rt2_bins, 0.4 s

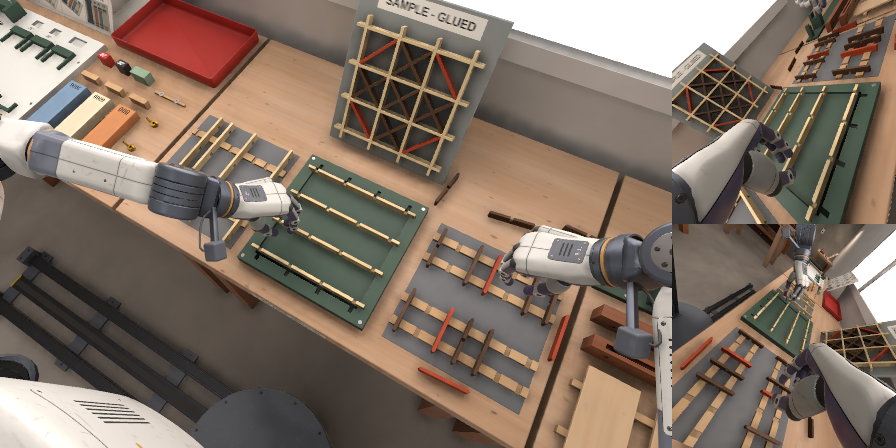R 554 -308 138, -1 0 -100, 0 100 0, 7, tips 15 31 124, 16 62 125, 6 44 74, -10 40 66, -21 39 59. L 472 93 68, 4 -5 -100, -81 58 -6, 14, tips 15 -32 124, 23 -62 126, 6 -61 125, -10 -40 66, -21 -39 59. Camera 262 -196 740, 36 27 -89, 52 -85 -5

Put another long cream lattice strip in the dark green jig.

0 128 128 128 128 128 128 237 128 128 128 128 128 128 128 128 128 128 128 128 128 128 128 147 164 128 128 127 49 218 128 128 128 128 128 128 128 128 128 128 128 128 128 128 128
